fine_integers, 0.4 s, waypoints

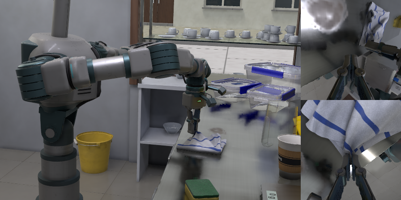R 441 172 35, 0 0 -100, -70 -72 0, 2. L 442 287 58, 2 -72 -69, 1 -69 72, 0. Base. Camera 565 -1333 501, -18 96 -24, 98 19 3
44058,17176,3459,29059,-11842,0,228,44204,28661,5761,23377,252,110,0,0,0,0

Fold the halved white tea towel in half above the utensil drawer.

43946,17263,2922,29068,-11853,6,1,44196,28690,5757,23384,244,109,0,-1,-9,1
